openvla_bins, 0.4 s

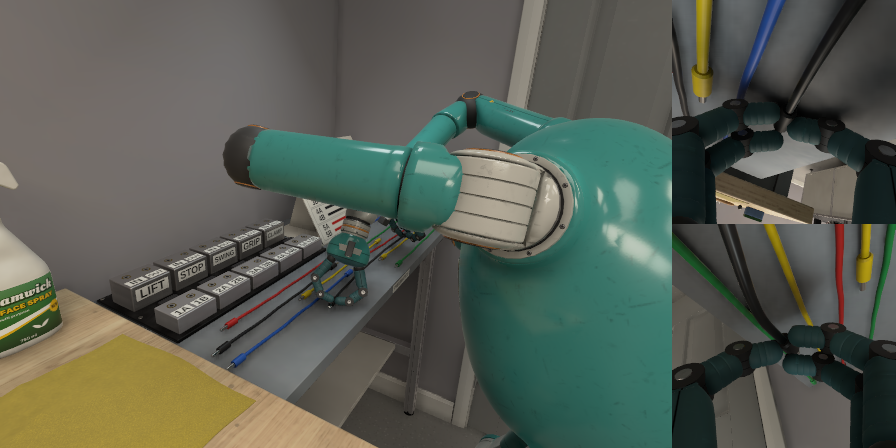R 196 32 1043, 18 66 73, -61 -51 61, 1, tips 0 -10 129, 12 11 131, -12 6 130. L -8 164 768, -30 95 -11, 95 30 -2, 3, tips 0 11 129, 12 -10 130, -12 -8 129. Base. Camera 1262, 3 -94 -33

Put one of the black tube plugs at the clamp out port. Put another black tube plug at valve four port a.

128 128 128 128 128 128 0 128 128 128 128 128 128 128 128 128 128 122 126 128 128 128 0 128 128 128 128 128 128 128 128 128 128 128 128
